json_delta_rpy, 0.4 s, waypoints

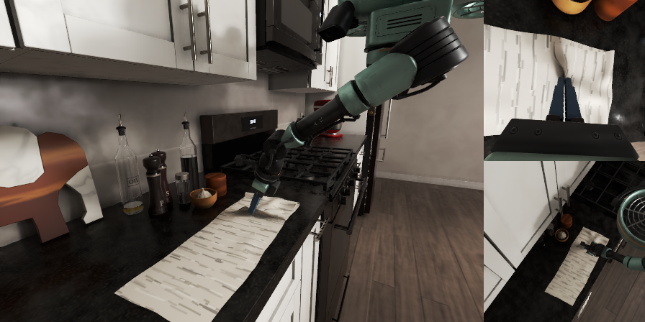R 366 243 939, 44 -21 -87, 5 -96 26, 3. Camera 46 788 1246, 53 -81 -24, -84 -54 -3

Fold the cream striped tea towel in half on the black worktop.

{"arm": {"position": {"x": 0.4, "y": -10.4, "z": -10.7}, "rotation": {"roll": 0.5, "pitch": 0.1, "yaw": 0.0}, "grip": 0.00}}
